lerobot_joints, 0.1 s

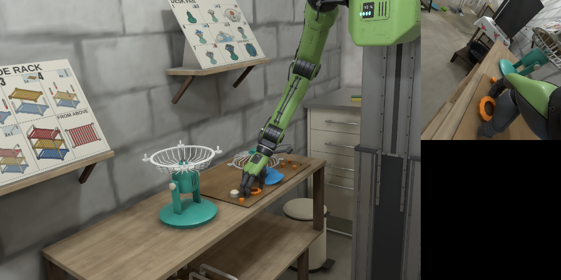R joints -38 30 73 0 23, 162 -414 24, 0 -17 -98, 100 0 0, 70, tips 15 4 125, 24 89 126, 6 89 125, -10 40 66. Torso joints 942. Base. Camera 1187 446 613, -66 -70 -27, -71 70 -7
{"j1.pos": -38.5, "j2.pos": 30.1, "j3.pos": 73.5, "j4.pos": 0.2, "j5.pos": 23.2, "grip.pos": 73, "thumb_x.pos": 15.1, "thumb_y.pos": 3.9, "thumb_z.pos": 124.8, "index_x.pos": 23.7, "index_y.pos": 89.1, "index_z.pos": 125.6, "middle_x.pos": 6.5, "middle_y.pos": 89.2, "middle_z.pos": 125.5, "ring_x.pos": -10.0, "ring_y.pos": 40.3, "ring_z.pos": 65.7, "t1.pos": 942.2, "forward.pos": 0.0, "left.pos": 0.0, "turn_left.pos": 0.0}

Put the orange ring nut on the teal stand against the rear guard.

{"j1.pos": -38.5, "j2.pos": 30.1, "j3.pos": 73.5, "j4.pos": 0.1, "j5.pos": 23.2, "grip.pos": 64, "thumb_x.pos": 15.1, "thumb_y.pos": 10.9, "thumb_z.pos": 124.8, "index_x.pos": 23.7, "index_y.pos": 81.1, "index_z.pos": 125.6, "middle_x.pos": 6.5, "middle_y.pos": 81.2, "middle_z.pos": 125.5, "ring_x.pos": -10.0, "ring_y.pos": 40.6, "ring_z.pos": 65.0, "t1.pos": 942.2, "forward.pos": 0.0, "left.pos": 0.0, "turn_left.pos": 0.0}
